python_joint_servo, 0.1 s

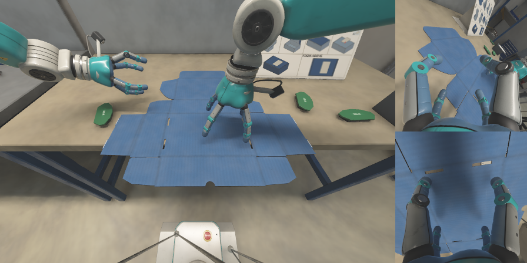R joints 66 30 -82 92 72 -73 -50, 409 -77 841, -2 6 -100, -60 80 6, 126, tips 0 -73 123, 73 0 123, 0 73 123, -73 0 123. L joints 74 47 -122 71 -128 -42 27, 553 178 894, 35 -86 -36, 6 -36 93, 90, tips 0 52 124, 52 0 123, 0 -51 123, -52 0 124. Torso joints 515. Base. Head 0 50. Camera 153 0 1104, 64 0 -77, 0 -100 0
right.servo_j([1.147, 0.520, -1.437, 1.608, 1.254, -1.270, -0.881])
right.gripper.move(0.126)
right.move_thumb(0.000, -0.073, 0.123)
right.move_index(0.073, 0.000, 0.123)
right.move_middle(0.000, 0.073, 0.123)
right.move_ring(-0.073, 0.000, 0.123)
left.servo_j([1.293, 0.822, -2.124, 1.240, -2.227, -0.738, 0.476])
left.gripper.move(0.090)
left.move_thumb(0.000, 0.052, 0.124)
left.move_index(0.052, 0.000, 0.123)
left.move_middle(0.000, -0.051, 0.123)
left.move_ring(-0.052, 0.000, 0.124)
torso.move(0.515)
base.move(0.000, 0.000, 0.000)
head.move(0.000, 0.874)

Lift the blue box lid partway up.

right.servo_j([1.166, 0.475, -1.466, 1.618, 1.226, -1.296, -0.888])
right.move_ring(-0.072, 0.000, 0.123)
left.servo_j([1.265, 0.752, -2.154, 1.059, -2.324, -0.942, 0.523])
left.move_middle(0.000, -0.052, 0.123)
